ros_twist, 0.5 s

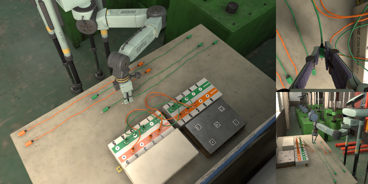R 668 -64 76, 18 1 -98, 96 -20 17, 13. Base. Camera 1114 -344 1009, -41 32 -86, 60 80 1

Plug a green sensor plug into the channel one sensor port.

twist: {linear: {x: 0.066, y: 0.013, z: 0.040}, angular: {x: 0.39, y: -0.38, z: -0.42}}
gripper: {position: 0.000}
cmd_vel: {linear: {x: 0.000, y: 0.000}, angular: {z: 0.000}}
